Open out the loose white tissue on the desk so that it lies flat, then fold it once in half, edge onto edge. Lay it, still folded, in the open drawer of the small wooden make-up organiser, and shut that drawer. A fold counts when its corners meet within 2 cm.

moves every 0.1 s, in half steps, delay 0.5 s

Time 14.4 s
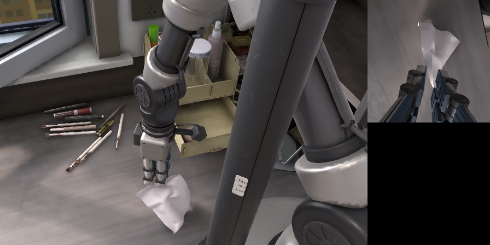C545 R498673381500600500480500402015e520533356

R500500500500500500494
R500500500500500500494
hold
hold
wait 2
R500500500500500500495
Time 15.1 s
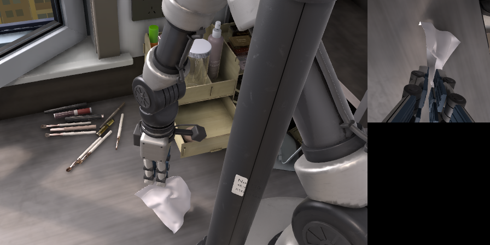C545 R498673381500600500480500402006e520534356

hold
hold
hold
hold
hold
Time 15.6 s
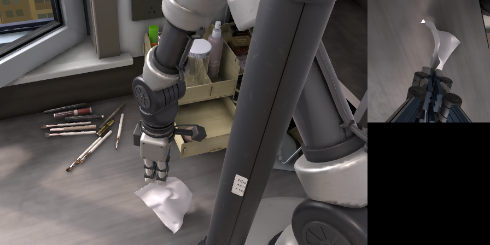C545 R498673381500600500480500402002e520534356

hold
R499500502496484500500
R496502502494468498500
R496502502491460499500
R496502502491460499500
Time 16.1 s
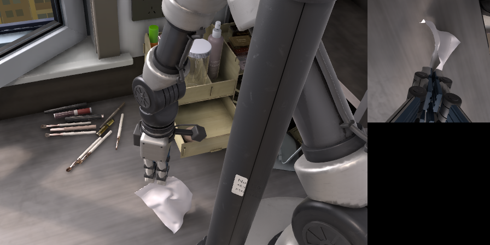C545 R498673381500600500480500402001e520534356

R496502502491460499500
R496502502491460499500
R497502501493460500500
R497502501493460500500
R497502501492458497500
